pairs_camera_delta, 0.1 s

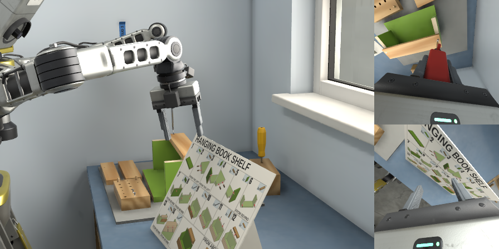R -9 21 1300, 20 94 26, 95 -12 -28, 72. L -62 -127 1903, 20 96 18, 28 -23 93, 42. Base. Camera 613, -3 -98 -22

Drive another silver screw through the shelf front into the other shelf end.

R: position x=+1 y=+0 z=+1 rotation rx=-0.1 ry=+0.0 rz=+0.1 | L: position x=+0 y=+15 z=+5 rotation rx=-0.3 ry=-0.4 rz=+2.1 grip=-10 | base forward=+0 left=+0 turn_left=+0.0
